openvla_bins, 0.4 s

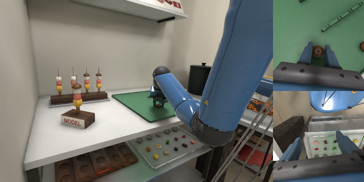R 476 166 704, -11 94 31, -78 11 -61, 94. L 127 71 789, 7 65 76, 98 11 -18, 34. Camera 1129, 6 -96 -26

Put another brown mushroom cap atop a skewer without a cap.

128 128 128 128 128 128 255 128 121 125 128 128 128 77
